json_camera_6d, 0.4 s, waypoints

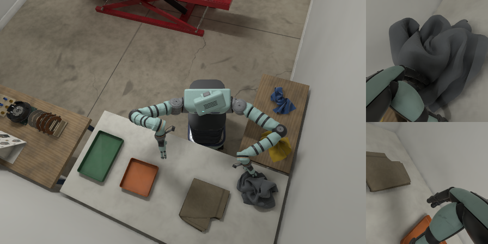R -110 172 1287, 10 35 93, -5 94 -35, 81, tips 13 -10 103, 18 89 104, 3 89 105. L 470 359 1485, 10 36 93, -71 -62 32, 66, tips 13 0 104, 18 -79 105, 3 -79 105. Base. Camera 1580, -10 -36 -93
{"right": {"position": [-0.110, 0.172, 1.287], "rotation": [0.994, 0.007, -0.110, -0.045, 0.936, -0.350], "gripper": 0.081, "thumb": [0.013, -0.010, 0.103], "index": [0.018, 0.089, 0.104], "middle": [0.003, 0.089, 0.105]}, "left": {"position": [0.470, 0.359, 1.485], "rotation": [-0.692, 0.696, -0.191, -0.715, -0.623, 0.316], "gripper": 0.066, "thumb": [0.013, 0.000, 0.104], "index": [0.018, -0.079, 0.105], "middle": [0.003, -0.079, 0.105]}, "base": [0.000, 0.000, 0.000]}

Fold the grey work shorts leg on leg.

{"right": {"position": [-0.110, 0.172, 1.287], "rotation": [0.994, 0.007, -0.110, -0.046, 0.935, -0.351], "gripper": 0.081, "thumb": [0.013, -0.010, 0.103], "index": [0.018, 0.089, 0.104], "middle": [0.003, 0.089, 0.105]}, "left": {"position": [0.470, 0.362, 1.494], "rotation": [-0.693, 0.695, -0.192, -0.714, -0.624, 0.316], "gripper": 0.066, "thumb": [0.013, 0.000, 0.104], "index": [0.018, -0.079, 0.105], "middle": [0.003, -0.079, 0.105]}, "base": [0.000, 0.000, 0.000]}
